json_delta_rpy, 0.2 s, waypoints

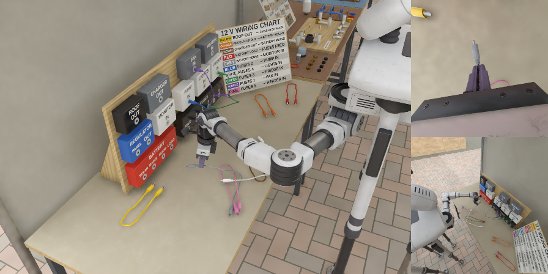R 713 214 65, 16 6 -98, 34 -94 0, 3. Base. Camera 145 1166 1051, 39 -69 -61, -88 -46 -4

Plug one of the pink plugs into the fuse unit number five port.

{"arm": {"position": {"x": 3.3, "y": -15.5, "z": 10.0}, "rotation": {"roll": 0.0, "pitch": 0.0, "yaw": -7.0}, "grip": 0.00}}
